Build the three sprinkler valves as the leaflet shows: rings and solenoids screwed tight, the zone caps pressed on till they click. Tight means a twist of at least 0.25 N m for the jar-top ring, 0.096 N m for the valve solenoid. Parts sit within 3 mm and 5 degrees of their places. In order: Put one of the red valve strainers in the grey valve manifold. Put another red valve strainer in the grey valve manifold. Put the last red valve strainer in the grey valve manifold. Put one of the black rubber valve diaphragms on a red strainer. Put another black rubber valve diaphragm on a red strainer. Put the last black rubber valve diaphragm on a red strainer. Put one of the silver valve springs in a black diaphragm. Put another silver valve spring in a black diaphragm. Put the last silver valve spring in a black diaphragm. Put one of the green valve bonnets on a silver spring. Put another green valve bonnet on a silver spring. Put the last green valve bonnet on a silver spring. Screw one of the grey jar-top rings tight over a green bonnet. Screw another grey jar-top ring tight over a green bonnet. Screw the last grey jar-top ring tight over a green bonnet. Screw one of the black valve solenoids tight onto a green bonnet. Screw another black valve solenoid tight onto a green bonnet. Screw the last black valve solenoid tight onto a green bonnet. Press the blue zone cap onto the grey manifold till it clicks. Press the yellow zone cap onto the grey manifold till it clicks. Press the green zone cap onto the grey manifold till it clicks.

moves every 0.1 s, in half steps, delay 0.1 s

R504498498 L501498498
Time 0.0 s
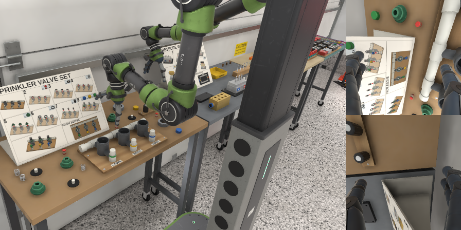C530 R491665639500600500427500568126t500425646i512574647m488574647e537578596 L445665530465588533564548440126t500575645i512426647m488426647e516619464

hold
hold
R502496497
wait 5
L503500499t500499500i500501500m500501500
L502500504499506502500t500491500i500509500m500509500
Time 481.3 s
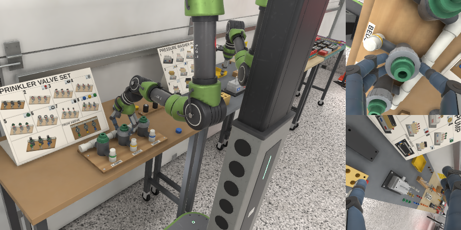C530 R582635644492571570492430571126t500425646i512574647m488574647e594610536 L465679515500600500405500533049t500533645i512467647m488468647e534607442

L501500494500520500500
L501500494500516500500
hold
hold
hold
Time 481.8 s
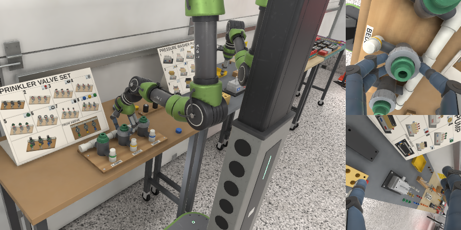C530 R582635644492571570492430571126t500425646i512574647m488574647e594610536 L465679515500600501408500540049t500533645i512466647m488469647e535607442

hold
Lt500489498i500510498m500508498
Lt500501500i500501500m500501500
Lt500501500i500499500m500499500
Lt500502500i500497500m500498500
Lt500503500i500496500m500497500
Lt500507500i500492500m500491500
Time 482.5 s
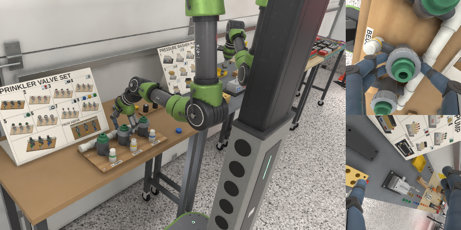C530 R582635644492571570492429570126t500425646i512574647m488574647e594610536 L465679515500600500409499542053t500536645i512465647m488466647e535607442

Lt500509500m500491500
Lt500505500m500494500
hold
hold
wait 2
L501488498
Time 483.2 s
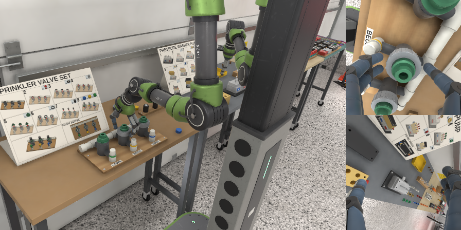C530 R582635644492571570492429570126t500425646i512574647m488574647e594610536 L465679514500600500410500543069t500544645i512458647m488458647e536607442

L501474498
L501456498
L499442502
L495440520500502500500
L494446543
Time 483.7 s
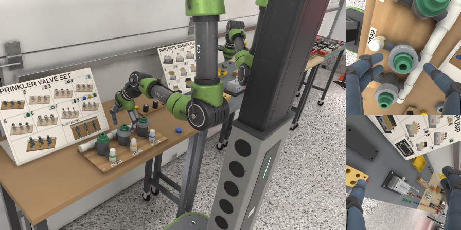C530 R582635644492571570492429570126t500425646i512574647m488574647e594610536 L465672515500600500410499543069t500544645i512458647m488458647e536606441

L488464569498504499500
L486480584498504499500
L483492594498506499500
L484498597
L484502597500504500500
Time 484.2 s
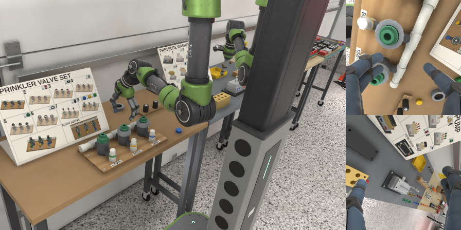C530 R582635644492571570492429570126t500425646i512574647m488574647e594610536 L462666530500600499411500545069t500544645i512458647m488458647e528609449

L483508594
L482514591
L480520590
L478524591
L479526592
